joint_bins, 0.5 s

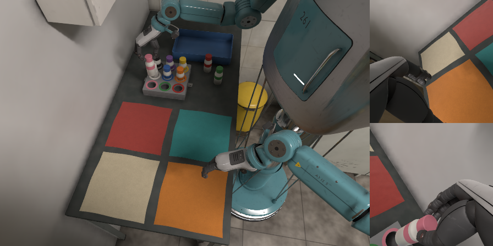R joints 13 18 7 86 21 -64 -8, 494 -369 211, 0 0 -100, 100 -2 0, 24, tips 15 27 124, 21 66 125, 4 67 125. L joints 15 47 -61 122 2 -65 61, 334 170 203, 0 0 -100, -98 19 0, 96, tips 15 12 123, 21 -106 124, 4 -106 125. Torso joints 554. Base. Camera 506 400 885, -11 -53 -84, -98 21 0

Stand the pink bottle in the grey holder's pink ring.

134 123 122 88 127 161 119 25 128 128 128 128 128 128 128 128 128 128 128 128 128 128 128 128 255 128 128 128 128 128 128 128 128 128 128 128 128 128
